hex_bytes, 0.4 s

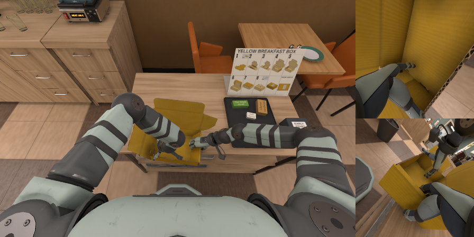R 113 779 261, 0 100 0, -99 0 14, 45, tips 13 19 105, 18 76 105, 3 77 105, -10 75 102. L -109 773 246, -49 82 -30, -4 -37 -93, 81, tips -2 26 93, 32 -98 99, 24 -116 95, -11 -116 85. Base. Head 0 60. Camera 1554, 0 87 50, 100 0 0

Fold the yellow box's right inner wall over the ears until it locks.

7F57DD85F7F37FE7FF834802843801800800800800800800800800800800800800800800800014800800800800800800800800800800800800800800800800800
